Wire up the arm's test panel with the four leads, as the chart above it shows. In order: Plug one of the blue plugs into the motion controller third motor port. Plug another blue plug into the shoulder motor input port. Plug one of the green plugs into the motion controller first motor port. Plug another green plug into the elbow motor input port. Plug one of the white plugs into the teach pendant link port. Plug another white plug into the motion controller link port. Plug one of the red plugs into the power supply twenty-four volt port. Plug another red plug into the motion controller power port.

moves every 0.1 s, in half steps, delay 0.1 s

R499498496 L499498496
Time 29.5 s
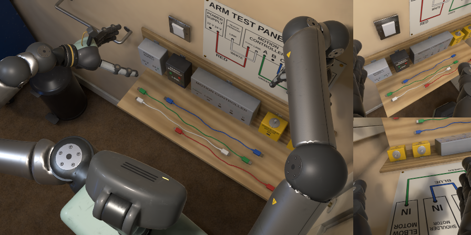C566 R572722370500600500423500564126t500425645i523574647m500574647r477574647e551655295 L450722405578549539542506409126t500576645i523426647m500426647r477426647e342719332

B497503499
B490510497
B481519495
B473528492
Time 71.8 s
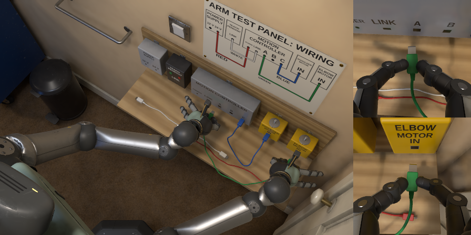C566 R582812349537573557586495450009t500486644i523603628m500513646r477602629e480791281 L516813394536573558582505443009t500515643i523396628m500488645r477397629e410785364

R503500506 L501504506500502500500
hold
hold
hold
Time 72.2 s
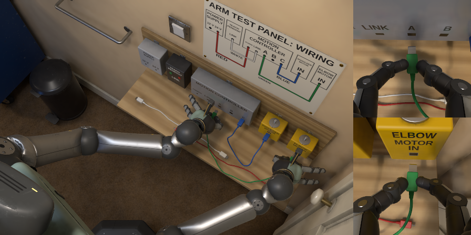C566 R584814351537573557587495451009t500486644i523603628m500513646r477602629e481790281 L517814396537573557581505441009t500515643i523396628m500488645r477397629e411787361

hold
R503496506500502500500 L505498507500498498500
R508494513 L510496515500496498500
R508494515500502500500 L511496517
R506496511 L508496515
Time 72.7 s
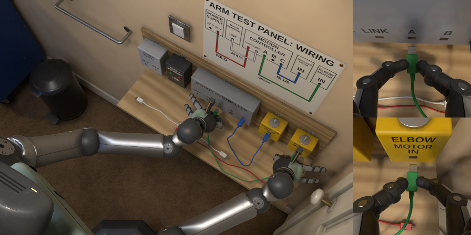C566 R585813353538573557586495450009t500486644i523603628m500513646r477602629e483790281 L519814397536573558582505443009t500515643i523396628m500488645r477397629e412786361

R505496509 L506498511
R503498508 L505496507
R505498509 L505498509
R506500511 L506500513
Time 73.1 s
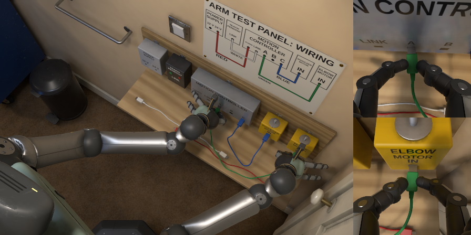C566 R587813355538573557586495449009t500486644i523603628m500513646r477602629e485789282 L521814400536573558582505443009t500515643i523396628m500488645r477397629e414786359

R505500509 L506500511
hold
hold
hold
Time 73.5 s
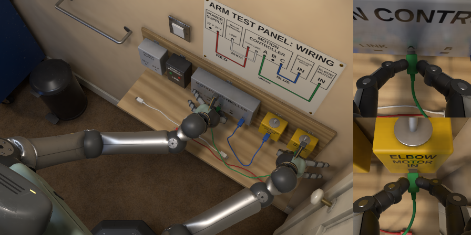C566 R588813356538573556586495449007t500488643i523603628m500512645r477602629e487788282 L521814401536573558582505443009t500515643i523396628m500488645r477397629e415786359

hold
R501500506 L503502508
R503500510 L504502512
R504502512 L506502513
R506502513 L508502515
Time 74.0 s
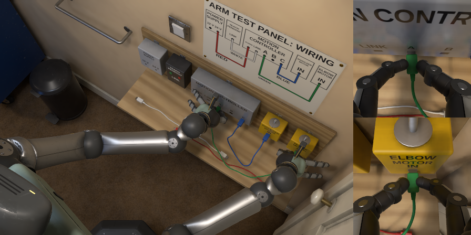C566 R588813357538573556586495449008t500487643i523603628m500513646r477602629e487787282 L522814402536573558582505443009t500515643i523396628m500488645r477397629e415786358

R508502515 L509502517
R508504515 L509504519
hold
L508504515
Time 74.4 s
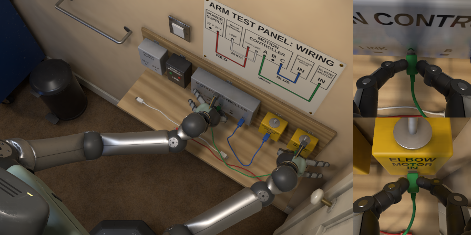C566 R588813357538573556586495449008t500487643i523603628m500513646r477602629e488787283 L522814402536573558582505443009t500514643i523396628m500487645r477397629e416785358

R501500504 L501502506
R495498497 L498500500
R493498497 L498500498
L498498498
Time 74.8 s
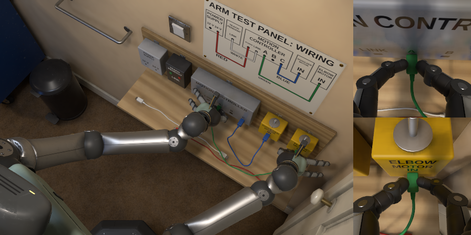C566 R588813357538573556586495449009t500487643i523603628m500513646r477602629e488787283 L522814403536573558582505443009t500514643i523396628m500487645r477397629e416786358

R494496499
L498498500
hold
hold
hold
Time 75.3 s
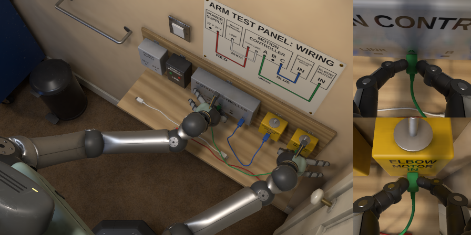C566 R588813357538573556586495449009t500487643i523603628m500514646r477602629e487787283 L522814403536573558582505443009t500514643i523396628m500487645r477397629e415786359

hold
R498498498t500513494m500478489 Lt500487495m500521491
R500498500t500500499m500499500 Lt500499500m500501500
Rt500499500m500501500 L498496498t500501500m500499500
R500496498
R495490495t500499500 L495492497t500501499
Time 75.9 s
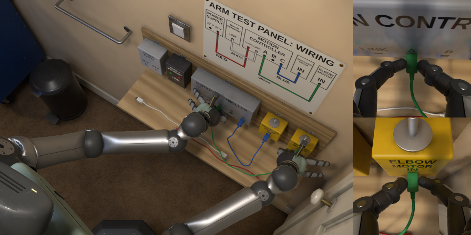C566 R588813357538573556586495449013t500485643i523603628m500516647r477602629e487787283 L522814402536573558582505443013t500516644i523396628m500485646r477397629e415786359

R490484489m500501500 L490484489500498500500m500500499
R478474485t500496500m500505500 L477474481t500505500m500496500
R463468483t500490501m500509500 L463468479502494498500t500510501i500501501m500490500
R441470497500502502500t500488501m500510500e472520486 L443474486502486498500t500511502m500489501
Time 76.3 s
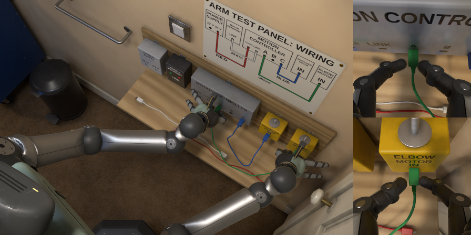C566 R585809355538573557586495449017t500483643i523603628m500518646r477602629e485788282 L519810400536573559583505444017t500518643i523396628m500483646r477397629e414785361

R421484516500504502500i500499501 L425488497500480500500
R407494530498506502500t500494501 L412500505500476500500i500501501
R402500537498506502500m500502500 L404506510500472500500m500498500
R402500537500506502500 L403506512500472500500t500502500
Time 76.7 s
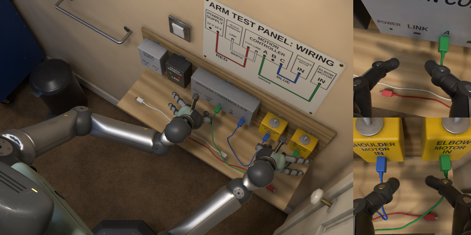C566 R568806359539574555584496446036t500473645i523603629m500526646r477602629e477794277 L502808399527572564590504457035t500527645i523397629m500474646r477397629e406778376

R402500535500506502500 L402506510502472500500m500499500
R400500535500506502500 L400506511502470500500
R402500535500504502500 L405506512500470500500
R405502530498504502500 L410512517500468500500
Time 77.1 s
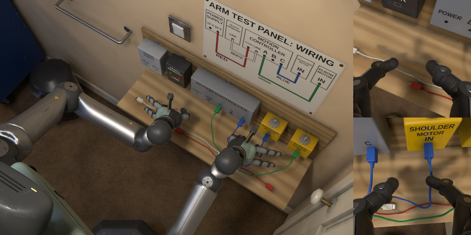C566 R546807367541574553581497442037t500472645i523602629m500527646r477602629e476798268 L481810402514570570597503477037t500528645i523397629m500473646r477397629e398765391

R408504522498504502500 L417518524500466502500
R415506513498504502500 L428526531500466502500
R420506506498504502500 L437532536500464500500
R427506501498504502500 L445538536498464500500
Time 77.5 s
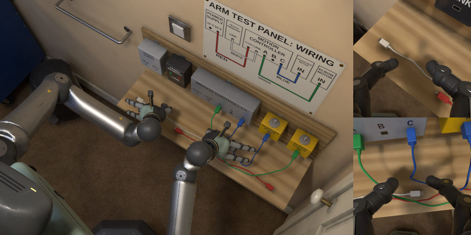C566 R527808372542575550579497439037t500472645i523602629m500527646r477602629e484798263 L463815408497570571600503502038t500529645i523397629m500473646r477397629e391759396

R437506495498502502500 L457540537498466500500e487532484
R452508487496502503500 L476548532498466500500e504546469
R467508479 L496554525496466499500e524552460
R478506477498502502500 L507554519498470498500e536552454
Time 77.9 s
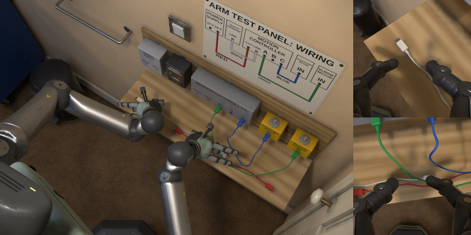C566 R515810370542577548578497437037t500472645i523602629m500527646r477602629e493795261 L456825416478572566596503529038t500529645i523397629m500473646r477397629e389765393

R483506478498502502500 L513554518498476500500e539548452
R489502483 L510540513500484500500
R492500489 L505524507500490498500
R495498493500502500500 L501510504
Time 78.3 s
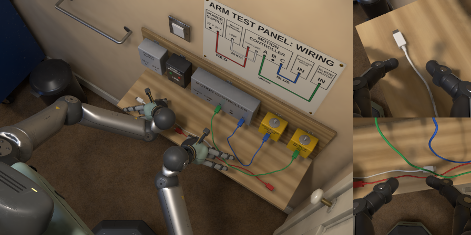C566 R512812366542578547577497436037t500472645i523602629m500527646r477602629e497794258 L457836420467573560589503545038t500529645i523397629m500473646r477397629e396775384

hold
L500498498
hold
hold
hold
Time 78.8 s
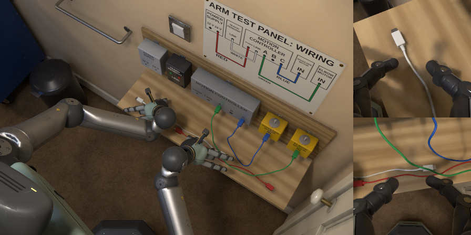C566 R511812366542578547576497436037t500472645i523602629m500527646r477602629e498793258 L457837421467573559589503545038t500529645i523397629m500473646r477397629e397776382

hold
L499496496
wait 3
L491498505500500502500
L480498515
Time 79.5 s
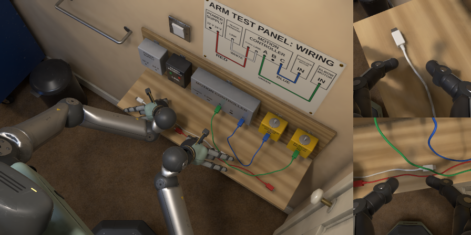C566 R511812366542578547576497436037t500472645i523602629m500527646r477602629e498793258 L457837421467573560589503545038t500529645i523397629m500473646r477397629e397776382

L466498527500500502500
L457498535500498502500
L462496530
L475496520500500502500
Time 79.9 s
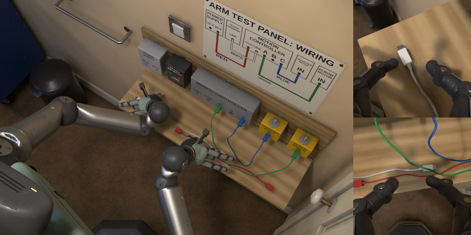C566 R511812366542578547576497436037t500472645i523602629m500527646r477602629e498793258 L450837427466573559589505546038t500529645i523397629m500473646r477397629e392776384

L487498508
hold
hold
hold
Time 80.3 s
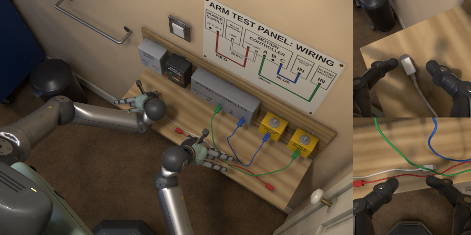C566 R511812366542578547576497436037t500472645i523602629m500527646r477602629e498793258 L447837429465573559589505546038t500529645i523397629m500473646r477397629e389776385

L499504496
L499512496
L501518496498500498500
L501520496
L499516496500500500500
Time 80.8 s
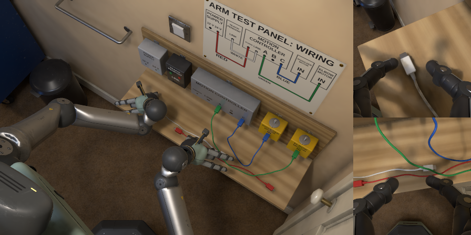C566 R511812366542578547576497436037t500472645i523602629m500527646r477602629e498793258 L448840429465573559589505546038t500529645i523397629m500473646r477397629e390779382

L500510498
L500506498
L500504498
hold
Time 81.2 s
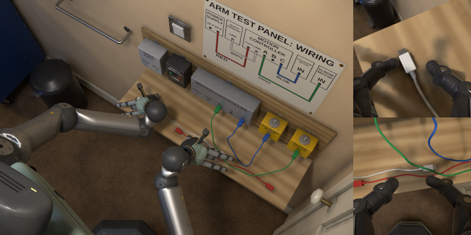C566 R511812366542578547576497436037t500472645i523602629m500527646r477602629e498793258 L448843429465573558589505546037t500528645i523397629m500473646r477397629e390781380

hold
Lt500501501
hold
Lt500500501m500501500
L495498497t500496500m500504500
L493496495
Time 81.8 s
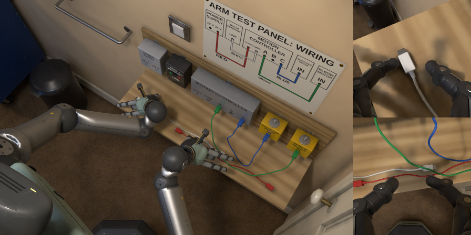C566 R511812366542578547576497436037t500472645i523602629m500527646r477602629e498793258 L448843429466573559589505546037t500528645i523397629m500473646r477397629e390781380

L493496495t500495500m500504500
L495496495t500495500m500504500
L495496497t500495500m500504500
L495496497t500495500m500504500
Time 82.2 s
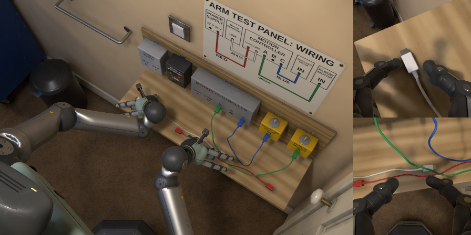C566 R511812366542578547576497436037t500472645i523602629m500527646r477602629e498793258 L447843428465573559589505546028t500524645i523397629m500478646r477397629e389780381

Lt500495500m500504500
Lt500495500m500504500
Lt500495500m500504500
Lt500495500m500505500
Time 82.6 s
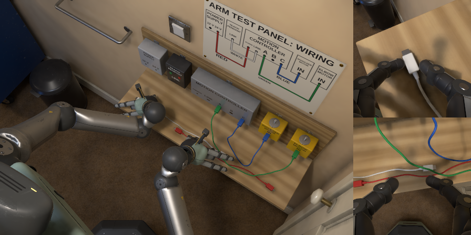C566 R511812366542578547576497436037t500472645i523602629m500527646r477602629e498793258 L446843428465573559589505546019t500519645i523397629m500482646r477397629e389780381

Lt500496498i500501501m500508497
L500498498t500486493i500505504m500523489r500503502
Lt500476487i500506505m500536478r500506505
L499500496t500474486i500506505m500537476r500506505
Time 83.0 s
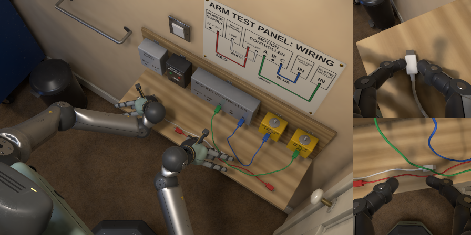C566 R511812366542578547576497436037t500472645i523602629m500527646r477602629e498793258 L446843428465573559589505546012t500515644i523398630m500486646r477398630e389780381

Li500506505m500537477r500506505
Li500506505r500506505
Li500507505r500507505
Li500507504r500507505
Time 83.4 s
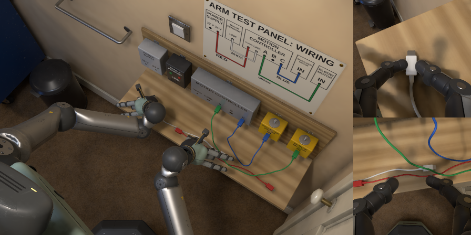C566 R511812366542578547576497436037t500472645i523602629m500527646r477602629e498793258 L446843428465573559589505546009t500513643i523405636m500486645r477405636e389780381

Li500506504r500505503
Li500507504r500505503
Li500493495r500493494
Li500487490r500488491
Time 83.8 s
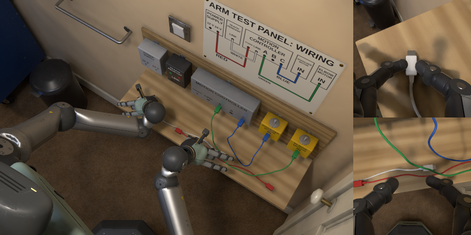C566 R511812366542578547576497436037t500472645i523602629m500527646r477602629e498793258 L446843428465573559589505546009t500513643i523413641m500486645r477412641e389780381

Lr500487490
Li500488490r500489491
hold
hold
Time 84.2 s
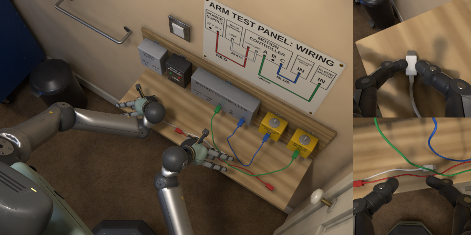C566 R511812366542578547576497436037t500472645i523602629m500527646r477602629e498793258 L446843428465573559589505546009t500513643i523401632m500486645r477400631e389780381

hold
hold
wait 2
R498500498 L498492500
R496502499500502500500 L496486501
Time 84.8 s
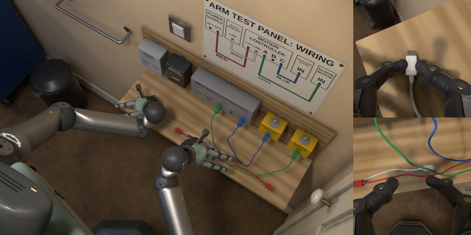C566 R511812366542578547576497436037t500472645i523602629m500527646r477602629e498793258 L446843428465573559589505546009t500513643i523397628m500486645r477397628e389780381

R492508497498508500500 L493480505
R487516494496514501500 L491480507
R479528493496522503500 L491486507
R474538490494530503500 L491492507
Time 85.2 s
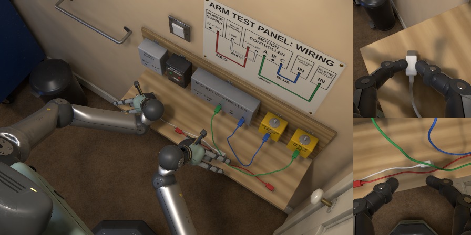C566 R509815365545579542571496430037t500472645i523602629m500527646r477602629e502790260 L445839430466573559589505546009t500513643i523397628m500486645r477397628e387778383

R474542488494534503500 L489494508498502500500
R474542490494534503500 L489494510
R477548495494532501500 L488496512500506500500
R484552500496532499500 L486496512502508500500
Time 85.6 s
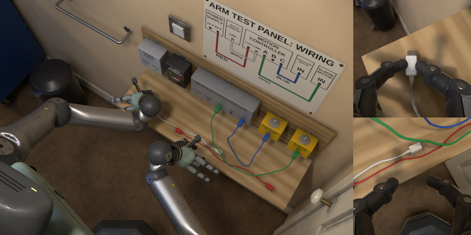C566 R504825364553581526551494414037t500472645i523602629m500527646r477602629e507783270 L443839432466574558589506544009t500513643i523397628m500486645r477397628e385778384

R495556509497530494500 L484496515502510500500
R507554521499526492500 L484496515500514500500
R519538534501522492500 L487496510500512500500
R527520545503518492500 L491496507502508500500
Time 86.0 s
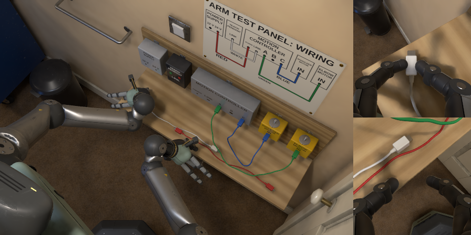C566 R504837367561579512531491405037t500472645i523602629m500527646r477602629e498783281 L440838436472574561593506536009t500513643i523397628m500486645r477397628e379780383

R531508548504516489500 L496498503502506500500
R531500546505512491500 L498498500500504500500
R523496535503508493500 L498496500500502500500
R515498520501504496500
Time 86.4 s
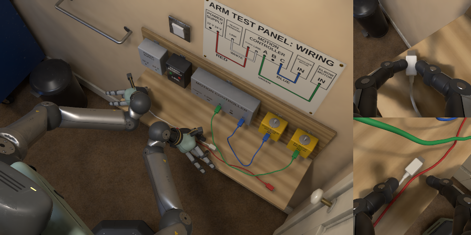C566 R511839378567574506519491402037t500472645i523602629m500527646r477602629e486782291 L439838438474574562594505533009t500513643i523397628m500486645r477397628e376781382

hold
hold
hold
R500498498 L499498496500502500500
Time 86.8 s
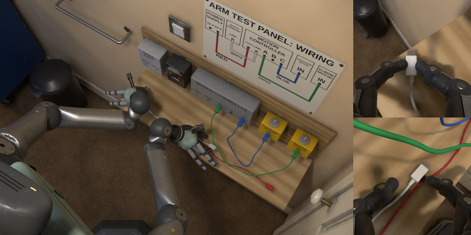C566 R512839380568573505517491402037t500472645i523602629m500527646r477602629e483781294 L439838438474574563594505532009t500513643i523397628m500486645r477397628e376781382

hold
R504496497502504500500
R516492496504512499500
R522494497506514499500
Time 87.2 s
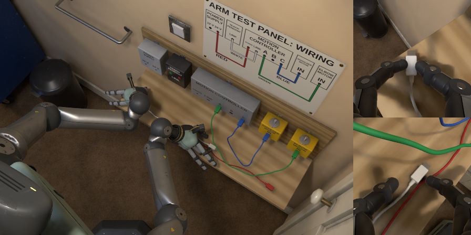C566 R513839380568573505515492402037t500472645i523602629m500527646r477602629e482781294 L438839438475574563595506531009t500513643i523397628m500486645r477397628e376782381

R522504497506514499500
R514512496504510499500
R506514497
R502512498
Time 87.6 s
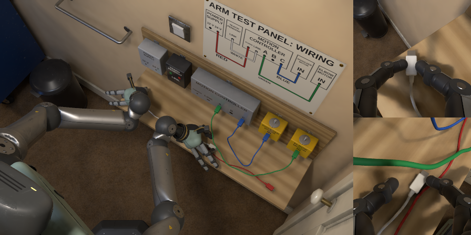C566 R517841380569573501506495400037t500472645i523602629m500527646r477602629e480779296 L439839438475574563595506531009t500513643i523397628m500486645r477397628e376782381

R499508496
R500504498
R500500498
R499500496t500499500
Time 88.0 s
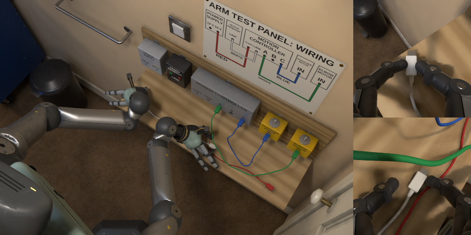C566 R517843380569573501506495400037t500472645i523602629m500527646r477602629e478780297 L438839438475574563595506532009t500513643i523397628m500486645r477397628e376782381

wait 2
R501498494t500503500m500497500
R501496492t500504500m500495500
R501494490e509500495
R501496492t500505500m500495500e510500497
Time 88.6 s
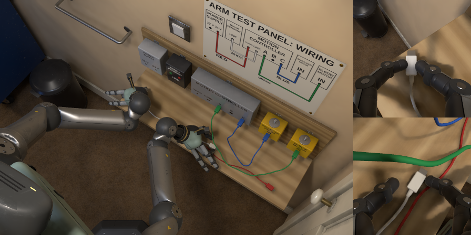C566 R517843379569573501506495400034t500473645i523602629m500525646r477602629e479780296 L438839438475574563595506532009t500513643i523397628m500486645r477397628e376782381

R501496492t500504500m500495500
Rt500504500
Rt500504500m500495500
R501498496t500504500m500495500
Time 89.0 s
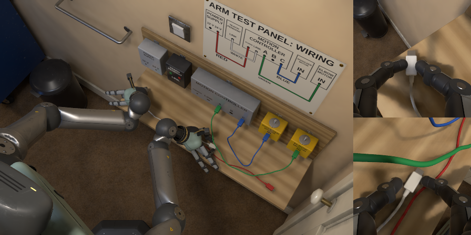C566 R517842378569573501507495400024t500478645i523602629m500520646r477602629e481780295 L439839437475574563595506532009t500513643i523397628m500486645r477397628e376782381

Rt500504500
R499500496t500505500m500495500
Rt500505498m500492497
Rt500515494i500495504m500476489r500496504
